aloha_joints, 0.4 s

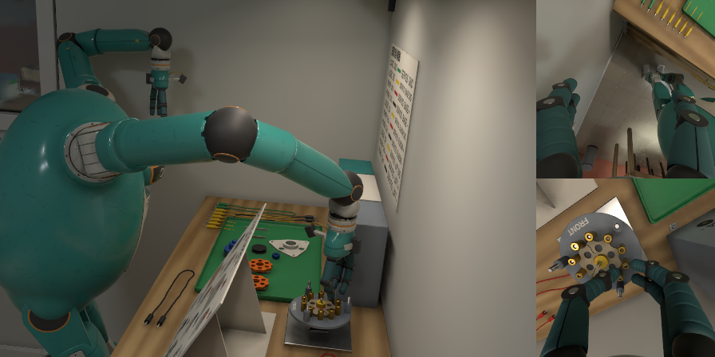R joints 112 82 -122 89 -66 60 161, 490 -425 93, 3 3 -100, 80 60 4, 15, tips 0 -17 145, 12 15 146, -12 15 147. L joints 87 123 -50 132 -55 96 -53, 253 375 298, 0 0 -100, 0 -100 0, 126, tips 0 75 145, 12 -74 147, -12 -74 147. Torso joints 468. Base. Camera -59 -1386 691, 35 88 -31, 94 -34 7
[1.512, 2.147, -0.865, 2.307, -0.963, 1.679, -0.924, 1.00, 0.000, 0.075, 0.145, 0.012, -0.074, 0.147, -0.012, -0.074, 0.147, 1.960, 1.432, -2.124, 1.553, -1.157, 1.041, 2.806, 0.12, 0.000, -0.017, 0.145, 0.012, 0.015, 0.146, -0.012, 0.015, 0.147, 0.468, 0.000, 0.000, 0.000]

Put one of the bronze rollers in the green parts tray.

[1.512, 2.147, -0.865, 2.307, -0.963, 1.679, -0.924, 1.00, 0.000, 0.075, 0.145, 0.012, -0.074, 0.147, -0.012, -0.074, 0.147, 1.934, 1.421, -2.125, 1.550, -1.162, 1.011, 2.807, 0.12, 0.000, -0.016, 0.145, 0.012, 0.015, 0.146, -0.012, 0.015, 0.147, 0.468, 0.000, 0.000, 0.000]
